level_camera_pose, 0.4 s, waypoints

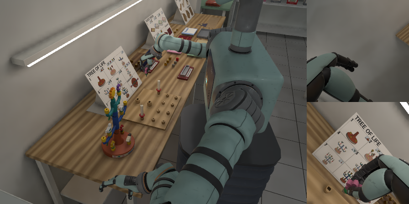R -38 656 1179, 0 100 -1, -94 1 33, 7, tips 12 29 104, 17 49 106, 3 49 105. L -119 719 460, -42 91 4, 90 42 -10, 81, tips 13 10 103, 18 -89 104, 3 -90 105. Base. Camera 925, 0 60 80, 100 0 0
R490664545500600499406501533007t500500500i500500500m500500500 L470680365458591504590542490081t500500500i500500500m500500500 B500500500

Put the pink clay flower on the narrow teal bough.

R466647520500600498405501530000t501514495i499490496m500496498
